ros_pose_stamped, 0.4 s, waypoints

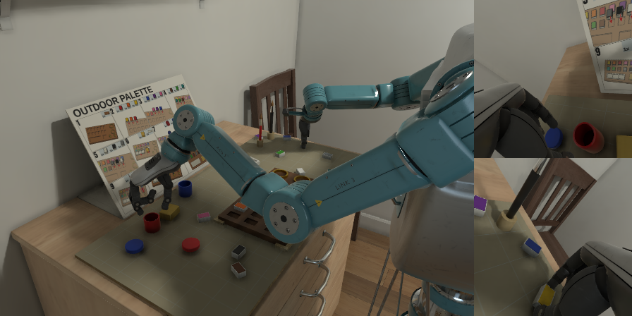R 523 -360 27, 0 0 -100, 42 -91 0, 14, tips 15 26 124, 15 67 126, 6 43 74. L 616 281 86, 0 0 -100, -60 -80 0, 24, tips 15 -20 124, 15 -74 126, 6 -43 75. Base. Camera 88 742 554, 49 -75 -45, -84 -55 0
right_pose: {position: {x: 0.5227, y: -0.3595, z: 0.0269}, orientation: {x: -0.977, y: -0.213, z: -0.001, w: 0.002}}
right_gripper: {position: 0.0145}
right_thumb: {thumb_x: 0.0150, thumb_y: 0.0257, thumb_z: 0.1245}
right_index: {index_x: 0.0150, index_y: 0.0673, index_z: 0.1256}
right_middle: {middle_x: 0.0060, middle_y: 0.0432, middle_z: 0.0737}
left_pose: {position: {x: 0.6158, y: 0.2810, z: 0.0858}, orientation: {x: 0.949, y: -0.314, z: 0.000, w: 0.002}}
left_gripper: {position: 0.0242}
left_thumb: {thumb_x: 0.0152, thumb_y: -0.0195, thumb_z: 0.1242}
left_index: {index_x: 0.0151, index_y: -0.0740, index_z: 0.1257}
left_middle: {middle_x: 0.0062, middle_y: -0.0435, middle_z: 0.0746}
base: {forward: 0.0000, left: 0.0000, turn_left: 0.000}

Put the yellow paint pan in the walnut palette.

right_pose: {position: {x: 0.5208, y: -0.3361, z: 0.0464}, orientation: {x: -0.977, y: -0.213, z: -0.001, w: 0.002}}
right_gripper: {position: 0.0000}
right_thumb: {thumb_x: 0.0167, thumb_y: 0.0445, thumb_z: 0.1191}
right_index: {index_x: 0.0181, index_y: 0.0492, index_z: 0.1199}
right_middle: {middle_x: 0.0060, middle_y: 0.0432, middle_z: 0.0686}
left_pose: {position: {x: 0.6157, y: 0.2807, z: 0.0858}, orientation: {x: 0.949, y: -0.317, z: -0.001, w: 0.003}}
left_thumb: {thumb_x: 0.0154, thumb_y: -0.0192, thumb_z: 0.1243}
left_index: {index_x: 0.0157, index_y: -0.0747, index_z: 0.1252}
left_middle: {middle_x: 0.0062, middle_y: -0.0438, middle_z: 0.0741}
base: {forward: 0.0001, left: 0.0000, turn_left: 0.000}
